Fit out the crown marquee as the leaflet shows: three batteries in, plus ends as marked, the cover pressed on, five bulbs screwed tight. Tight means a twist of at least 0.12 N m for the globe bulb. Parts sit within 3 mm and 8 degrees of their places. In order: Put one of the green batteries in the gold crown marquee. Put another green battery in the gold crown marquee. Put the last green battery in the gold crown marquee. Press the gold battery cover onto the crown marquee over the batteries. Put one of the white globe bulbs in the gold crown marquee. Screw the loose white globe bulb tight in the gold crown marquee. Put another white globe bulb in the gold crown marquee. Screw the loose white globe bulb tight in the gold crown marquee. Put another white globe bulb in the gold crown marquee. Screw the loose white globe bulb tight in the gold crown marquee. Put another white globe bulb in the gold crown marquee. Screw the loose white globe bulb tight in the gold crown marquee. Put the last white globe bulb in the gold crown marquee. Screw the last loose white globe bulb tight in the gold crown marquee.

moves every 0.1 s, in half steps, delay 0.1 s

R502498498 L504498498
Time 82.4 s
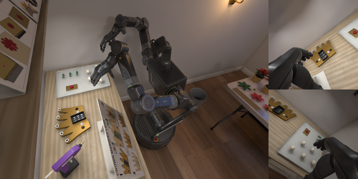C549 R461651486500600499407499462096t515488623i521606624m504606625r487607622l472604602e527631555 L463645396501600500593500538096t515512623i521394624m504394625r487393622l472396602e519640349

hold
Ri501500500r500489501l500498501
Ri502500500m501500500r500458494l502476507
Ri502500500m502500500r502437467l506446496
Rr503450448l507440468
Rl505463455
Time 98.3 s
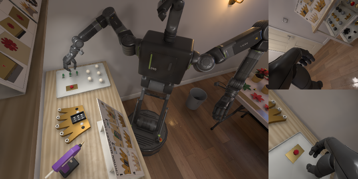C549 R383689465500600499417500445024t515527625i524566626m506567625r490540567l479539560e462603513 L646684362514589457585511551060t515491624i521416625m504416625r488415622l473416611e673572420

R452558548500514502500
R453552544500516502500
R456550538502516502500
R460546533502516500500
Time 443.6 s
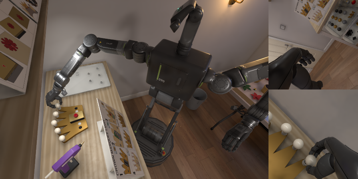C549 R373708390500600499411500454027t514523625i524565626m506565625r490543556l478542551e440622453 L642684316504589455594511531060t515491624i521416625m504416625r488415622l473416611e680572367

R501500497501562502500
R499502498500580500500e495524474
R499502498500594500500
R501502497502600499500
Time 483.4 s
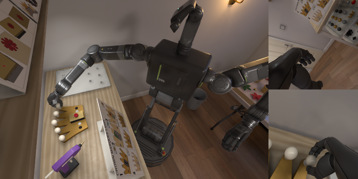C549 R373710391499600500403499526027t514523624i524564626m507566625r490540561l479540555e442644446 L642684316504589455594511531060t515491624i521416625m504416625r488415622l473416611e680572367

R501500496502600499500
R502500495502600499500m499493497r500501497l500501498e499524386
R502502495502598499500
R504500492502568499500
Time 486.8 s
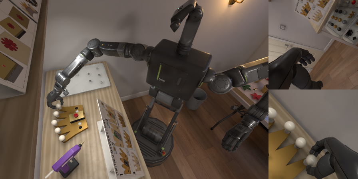C549 R374710391500600499418499443032t515522624i524569625m506568625r490540566l479539560e443632457 L642684316504589455594511531060t515491624i521416625m504416625r488415622l473416611e680572367

R499498498500520500500i500495500m501500500
R501500497502538499500t501507499i500498500m500498499r500500499
R501500497502544499500t501514497i499496498m500495497r500500497l500500498
R499498498500540500500t501516497i499494498m500493497
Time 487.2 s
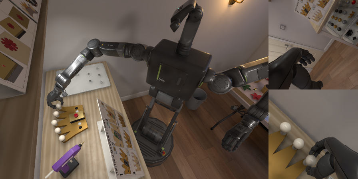C549 R374710391500600500407500462029t515523624i524566625m506567625r490540565l479539559e443633456 L642684316504589455594511531060t515491624i521416625m504416625r488415622l473416611e680572367

R499498498501538502500r500500497l501500497
R499498496501538502500t502516496i499492498m500492497r500500497
R499498496500538500500l501501497
R501500497500538500500t502517496m499491497r499500497
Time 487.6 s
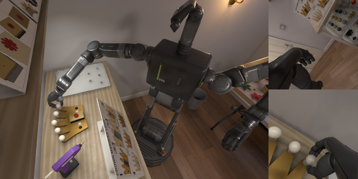C549 R373710391499600500401499485028t514524624i524566625m507566625r491540562l479539556e443636454 L642684316504589455594511531060t515491624i521416625m504416625r488415622l473416611e680572367

R501498497500538500500l500500498
R501498497500536500500r500501497l500500498e494510479
R501498497500536500500
R501498497502536499500r500501498l500501498
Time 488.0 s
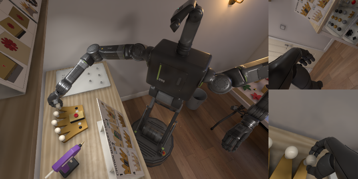C549 R374710391499600499401499512027t514524624i524566625m506566625r490541558l479540553e442639450 L642684316505589455594511531060t515491624i521416625m504416625r488415622l473416611e680572367

R501498497502538499500
R501498497502538499500
R501498497500538500500r500501499l500501499
R501498497500536500500
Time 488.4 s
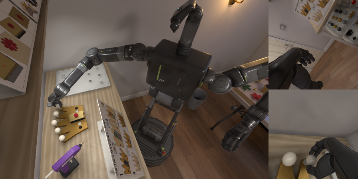C549 R374710391500600500408500539027t514524624i524566625m506566625r490541557l479541552e442643444 L642684316505589455594511531060t515491624i521416625m504416625r488415622l473416611e680572367

R501498497500536500500
R501498497502536499500r499501499
R501498497502538499500
R501498497501536502500
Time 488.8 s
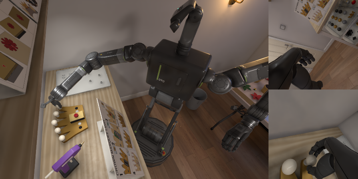C549 R374710391500600500421500561027t513524624i524566625m506567625r490542556l478542551e441646436 L642684316504589455594511531060t515491624i521416625m504416625r488415622l473416611e680572367

R501498497501526502500t505516496r500501500
R502498499502518499500
R502498499502514499500
R499498498500514500500t507516496
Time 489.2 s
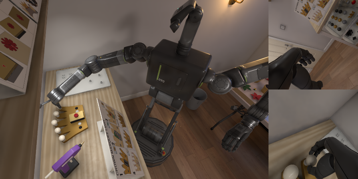C549 R374710392500600501433499574027t512524624i524566625m506567625r490543556l478542551e442648432 L642684316504589455594511531060t515491624i521416625m504416625r488415622l473416611e680572367

R499498498500514500500
R501498497500496500500
Rt508517496i498493498
hold
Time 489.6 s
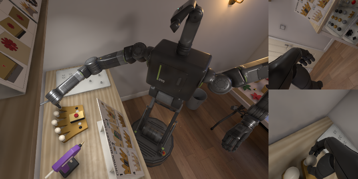C549 R374710392499600501434499575027t512524624i524565625m506567625r490543556l478542551e442648432 L642684316504589455594511531060t515491624i521416625m504416625r488415622l473416611e680572367

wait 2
Rt505511498i499495499m500494498
R499494498t501503500i500499500m500498500
R501478497t500499500i500501500m500501500
R501456497t500499500i500501500m500501500
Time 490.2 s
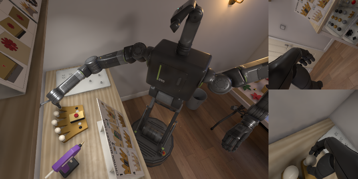C549 R374708392499600500434499575029t513523624i524567625m506568626r490543556l478542551e441647432 L642684316504589455594511531060t515491624i521416625m504416625r488415622l473416611e680572367

R503428497t500498500i500502500m500502500
R506412498t501494500i500507500m500507500r500499502l500499501
R516404498t501493500i500509500m500509500r500500504l500499503
R529414504t501495500i500508500r500499504l500499503
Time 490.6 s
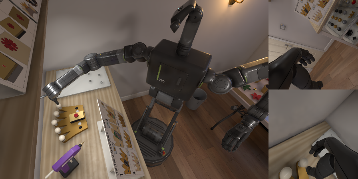C549 R377689392499600500434499575043t514517624i524575625m506575626r490543559l478541553e440642436 L642684316504589455594511531060t515491624i521416625m504416625r488415622l473416611e680572367

R534436505t501498500r500497504l501499505
R530464506r500497504
R518484502r500498504l500500503
Rr500500502l500500502
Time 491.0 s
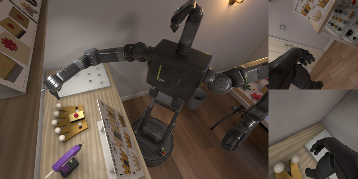C549 R382682393499600500434499575046t514516624i524577625m506577626r490539564l478540558e439638441 L642684316504589455594511531060t515491624i521416625m504416625r488415622l473416611e680572367

Rr500500502
R499500498
Rr500501502l501500501
hold
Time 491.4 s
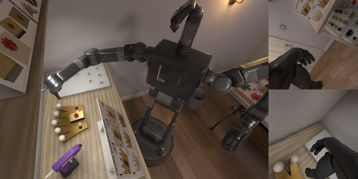C549 R382682393499600500434499575046t515516624i524577625m506577626r490540565l479540559e439638441 L642684316504589455594511531060t515491624i521416625m504416625r488415622l473416611e680572367

Rl500499501
hold
hold
hold
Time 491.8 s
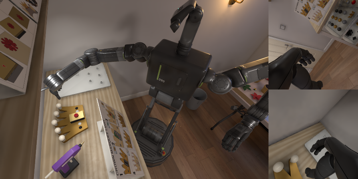C549 R382682393499600501434499575046t515516624i524577625m506577626r490540566l478539560e439638441 L642684316504589455594511531060t515491624i521416625m504416625r488415622l473416611e680572367

hold
hold
hold
hold
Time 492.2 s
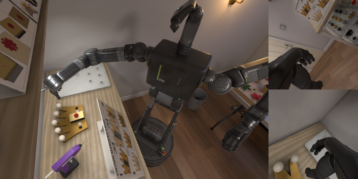C549 R382682393499600500434499575046t515516624i524577625m506577626r490540566l478539560e439638441 L642684316504589455594511531060t515491624i521416625m504416625r488415622l473416611e680572367

done
